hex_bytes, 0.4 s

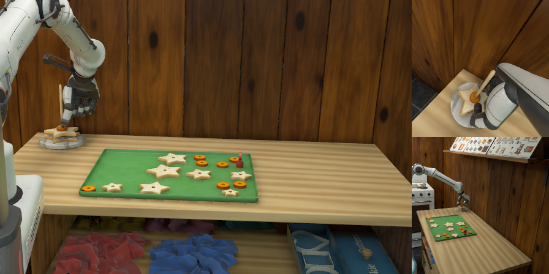R -443 512 1746, -25 96 -13, -11 10 99, 28, tips 24 32 154, 24 101 156, 9 62 105, -14 57 93, -30 56 84. Base. Camera 573, 1 29 96, 100 -3 0

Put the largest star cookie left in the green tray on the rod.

5796566D47CF7B9817CBB800800800800800800800800800801804810800800800800800800
